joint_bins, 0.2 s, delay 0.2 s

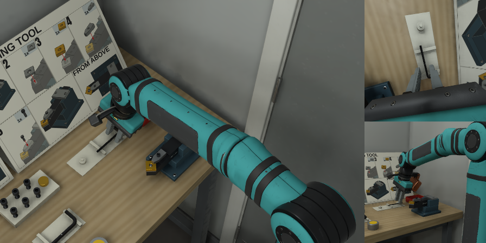R joints 19 -5 113 9 61 75, 611 -159 37, 22 7 -97, 97 -15 21, 22. Camera 47 561 1351, 27 -52 -81, -86 -51 5

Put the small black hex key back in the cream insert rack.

124 127 111 118 158 135 52
